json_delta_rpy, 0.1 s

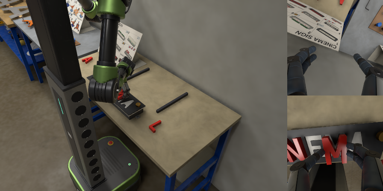R 167 -79 94, 1 1 -100, 1 -100 -1, 52, tips 0 -34 145, 12 35 147, -12 35 146. L 517 571 354, 0 0 -100, -31 95 0, 96, tips 0 57 146, 12 -56 147, -12 -56 147. Base. Camera -412 -993 961, 49 59 -64, 77 -64 0

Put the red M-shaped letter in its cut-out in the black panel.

{"right": {"position": {"x": 0.2, "y": 0.0, "z": -2.1}, "grip": 0.29}}
